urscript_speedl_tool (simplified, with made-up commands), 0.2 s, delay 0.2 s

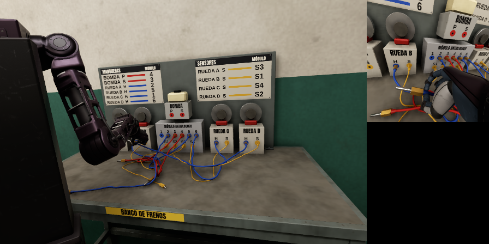R -250 318 966, -36 85 38, 73 1 68, 1, tips 13 27 91, 19 43 92, 6 38 52, -9 36 47, -18 36 43. Base. Camera 423, -2 22 97, 100 7 0

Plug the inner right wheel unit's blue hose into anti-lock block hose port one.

speedl(in_tool([0.018, 0.003, 0.008, -0.12, -0.04, 0.11]), a=5)
rq_move(255)
set_thumb([0.000, 0.000, 0.000])
set_index([0.000, 0.000, 0.000])
set_middle([0.000, 0.000, 0.000])
set_ring([0.000, 0.000, 0.000])
set_little([0.000, 0.000, 0.000])
set_base([0.000, 0.000, 0.00])
